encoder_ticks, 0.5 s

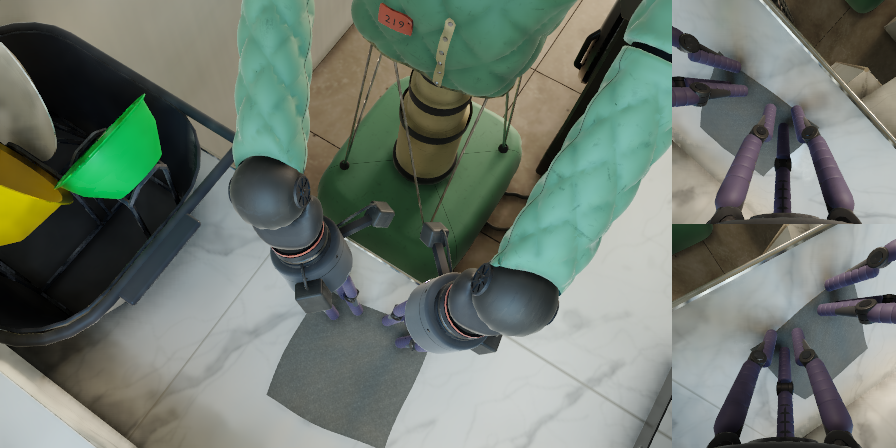R joints -22 67 10 45 2 58 13, 659 171 973, -1 36 -93, -14 92 36, 23. L joints 13 42 10 72 2 51 53, 643 250 973, 10 -35 -93, -92 33 -21, 23. Torso joints 278. Camera 861 302 1787, -32 -23 -92, -56 83 -1
1800,2816,2164,2556,2065,2703,2192,23,2198,2521,2164,2867,2070,2626,2653,23,278

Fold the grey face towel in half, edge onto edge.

1800,2814,2169,2561,2064,2693,2192,0,2201,2528,2165,2864,2073,2626,2650,6,278
